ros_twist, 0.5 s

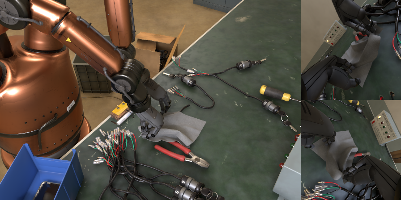R 533 74 62, -31 -15 -94, 85 40 -34, 0, tips 12 31 105, 21 38 104, 3 40 106, -10 38 102. L 485 183 30, 2 1 -100, -98 -19 -2, 26, tips 12 -20 105, 18 -59 105, 3 -58 105, -10 -59 102. Camera 933 -371 755, -47 55 -69, 79 61 -5

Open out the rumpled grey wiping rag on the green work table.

right_twist: {linear: {x: 0.000, y: 0.000, z: 0.000}, angular: {x: 0.00, y: 0.00, z: 0.00}}
right_gripper: {position: 0.000}
right_thumb: {thumb_x: 0.000, thumb_y: 0.000, thumb_z: 0.000}
right_index: {index_x: 0.000, index_y: 0.000, index_z: 0.000}
right_middle: {middle_x: 0.000, middle_y: 0.000, middle_z: 0.000}
right_ring: {ring_x: 0.000, ring_y: 0.000, ring_z: 0.000}
left_twist: {linear: {x: -0.001, y: -0.001, z: -0.036}, angular: {x: 0.00, y: 0.00, z: 0.04}}
left_gripper: {position: 0.026}
left_thumb: {thumb_x: 0.000, thumb_y: 0.000, thumb_z: 0.000}
left_index: {index_x: 0.000, index_y: 0.000, index_z: 0.000}
left_middle: {middle_x: 0.000, middle_y: 0.000, middle_z: 0.000}
left_ring: {ring_x: 0.000, ring_y: 0.000, ring_z: 0.000}
